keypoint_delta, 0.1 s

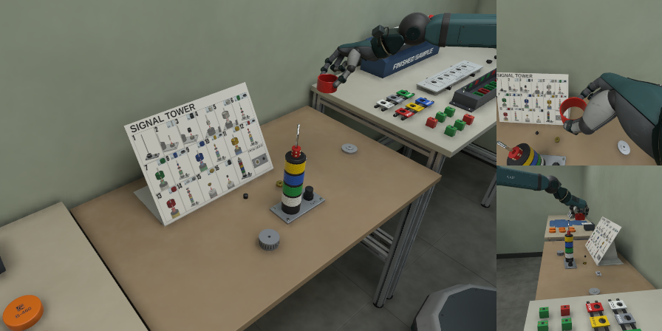R 225 467 1008, -59 76 -27, -41 1 91, 32, tips 15 14 124, 15 79 125, 6 45 63. Base. Camera 827, 0 61 80, 100 -1 0

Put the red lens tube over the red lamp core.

R492496490496499511508499482t501515498i502485498m500500501 B500500500
